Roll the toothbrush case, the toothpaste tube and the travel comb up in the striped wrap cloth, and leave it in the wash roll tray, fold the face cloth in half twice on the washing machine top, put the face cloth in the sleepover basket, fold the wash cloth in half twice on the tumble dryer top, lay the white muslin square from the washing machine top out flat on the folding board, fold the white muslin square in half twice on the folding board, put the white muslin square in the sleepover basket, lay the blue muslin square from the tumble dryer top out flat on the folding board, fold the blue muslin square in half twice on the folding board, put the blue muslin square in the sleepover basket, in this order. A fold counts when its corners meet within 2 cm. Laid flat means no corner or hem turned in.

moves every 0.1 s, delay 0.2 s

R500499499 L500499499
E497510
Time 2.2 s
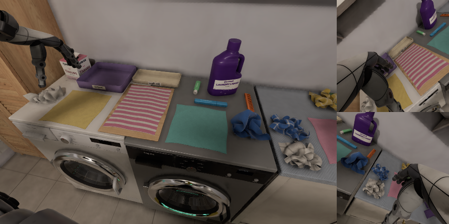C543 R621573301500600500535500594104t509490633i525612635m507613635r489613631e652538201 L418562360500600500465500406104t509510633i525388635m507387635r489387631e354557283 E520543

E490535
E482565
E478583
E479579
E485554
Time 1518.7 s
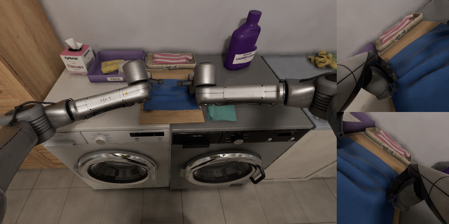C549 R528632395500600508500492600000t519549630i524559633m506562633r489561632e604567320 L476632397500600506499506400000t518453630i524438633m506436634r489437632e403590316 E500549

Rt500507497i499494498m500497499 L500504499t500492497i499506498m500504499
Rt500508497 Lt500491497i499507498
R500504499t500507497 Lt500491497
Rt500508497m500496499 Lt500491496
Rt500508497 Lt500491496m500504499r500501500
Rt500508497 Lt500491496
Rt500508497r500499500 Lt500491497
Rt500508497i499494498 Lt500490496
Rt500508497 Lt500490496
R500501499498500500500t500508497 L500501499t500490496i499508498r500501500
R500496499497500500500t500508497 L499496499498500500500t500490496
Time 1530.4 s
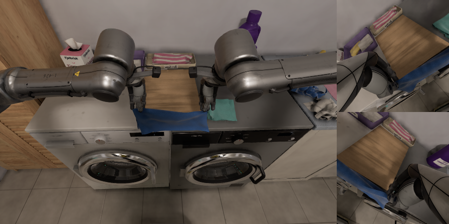C549 R531600341500596473500527596000t519549631i525558635m506559635r489555632e619540311 L476600342501596472500472404000t518452632i524438635m507439635r489443631e389562317 E500549

R499508497498500500500t500511495 L500508497498500500500t501488495
R499515496498500499500t500511495 L500516495t501488495
R499519495498500499500t500511495 L500519495497500500500t501488495
R499519495497500500500t500511495e499510502 L501518495t501488495
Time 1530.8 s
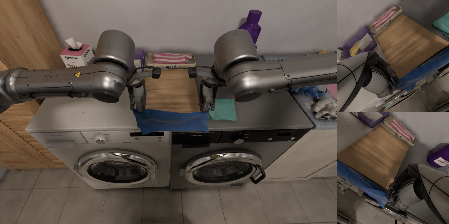C549 R531601341500596472500528596000t519549631i525558635m506559635r489555632e619541312 L476602341501596471500471404000t518452632i524438635m507439635r489443631e389563317 E500549

R499520495497500500500t500511495e499510503 L501518494498500500500t501488495
R499519496498500500500t500511495 L501518494497501500500t501488495
R499519497498500500500t500511495 L500518496t501488495
R500518500498500500500t500511495 L499517500498500500500t501488495
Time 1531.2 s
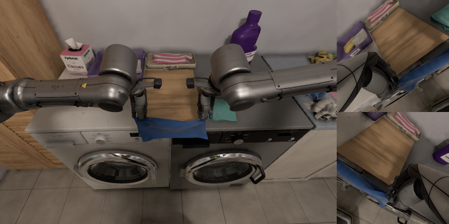C549 R531610339500595468501532595000t519549631i525558635m506559635r489555632e618545313 L476610339500595468500468405000t518452632i524438635m507439635r489443631e389568316 E500549

R500514507t500511495 L500514507t501488495
R500511513t500511495 L500510513t501488495
R500510516t500511495 L500509516t501488495
R500508514t500511495 L500508514t501488495
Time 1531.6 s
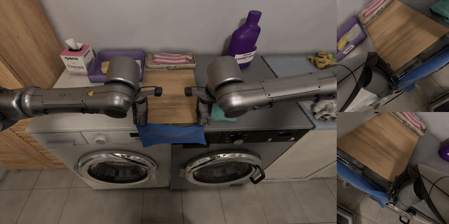C549 R531618340501594465501535594000t519549631i525558635m506559634r489555632e618550313 L476617340500593465499465407000t518452632i524438635m507439635r489443631e389573315 E500549

R500504507t500511495 L500504508501500500500t501488495
Rt500511495 Lt501488495
Rt500511495 Lt501488495
Rt500511495 Lt501488495
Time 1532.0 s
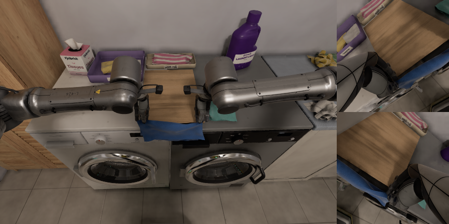C549 R531621345501594465501535594000t519549631i525558635m506559634r489555632e616553314 L476621345500593464499464407000t518452632i524438635m507439635r489443631e390574315 E500549

Rt500511495 Lt501488495
R499500501t500511495 L500500500t501488495
R499500507t500511495 L500500507t501488495
R500500514499500500500t500511495 L500501514499500500500t501488495
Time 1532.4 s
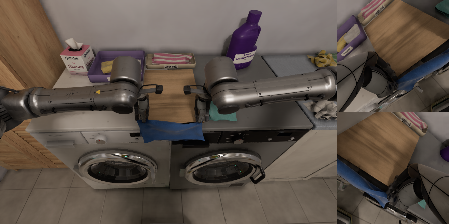C549 R531621345501594465501535594000t519549631i525558635m506559634r489555632e616553314 L476621346500594465499465406000t518452632i524438635m507439635r489443631e390574315 E500549

R501500518t500511495 L500501518t501488495
R501500519t500511495 L500500518t501488495
R500500518500500500500t500511495 L500500517500500500500t501488495
R500500517t500511495 L500500517t501488495
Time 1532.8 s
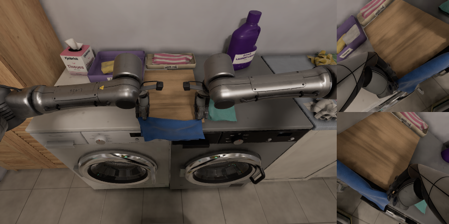C549 R531622351501593464501536593000t519549631i525558635m506559634r489555632e615553315 L476622351500593464499464407000t518452632i524438635m507439635r489443631e391574316 E500549

R500500517500500500500t500511495 L500500517499500500500t501488495
R500500517t500511495e493498505 L499500518t501488495
R500500517499500500500t500511495 L499501518t501488495
R500500518t500511495 L500501518500499500500t501488495
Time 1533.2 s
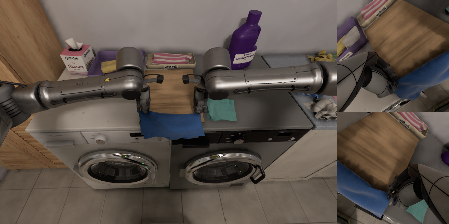C549 R531622359501593463500537593000t519549631i525558635m506559634r489555632e612553317 L476622358500593463499463407000t518452632i524438635m507439635r489443631e394573318 E500549

R500499518t500511495 L500500517t501488495
R500500517500500501500t500511495 L500500518t501488495
R500500517t500511495 L500501518500500500500t501488495
R500501517500500500500t500511495 L500501517499500500500t501488495e511496507
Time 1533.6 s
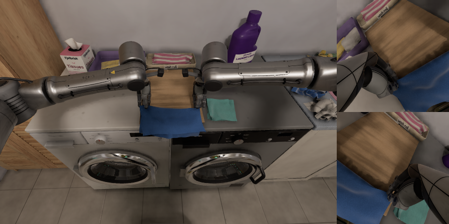C549 R531622366501592462500538592000t519549631i525558635m506559634r489555632e609552319 L476622366500592461500461408000t518452632i524438635m507439635r489443631e397572319 E500549

R500501517499500500500t500511495 L500501517t501488495e509495506
R500501518498500500500t500511495 L499501518499500499500t501488495
R500501518t500511495 L499502518498500500500t501488495
R500502518499500500500t500511495 L500502518498500500500t501488495
